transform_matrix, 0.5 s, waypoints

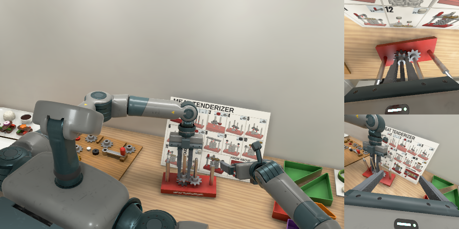R 608 -273 228, 65 53 -54, 63 -78 0, 128. L 607 -49 71, -31 -14 -94, 41 -91 0, 25. Base. Camera -460 -565 1169, 73 39 -57, 49 -87 2
right matrix: 0.422 0.629 0.652 0.608 0.344 -0.777 0.527 -0.273 0.839 0.002 -0.545 0.228; gripper: 0.128
left matrix: 0.858 0.408 -0.312 0.607 0.383 -0.913 -0.139 -0.049 -0.341 0.000 -0.940 0.071; gripper: 0.025
base: 0.000 0.000 0.000

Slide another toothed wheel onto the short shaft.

right matrix: 0.422 0.629 0.652 0.608 0.344 -0.777 0.527 -0.274 0.839 0.002 -0.545 0.228
left matrix: 0.858 0.408 -0.312 0.607 0.383 -0.913 -0.139 -0.050 -0.341 -0.001 -0.940 0.072; gripper: 0.040
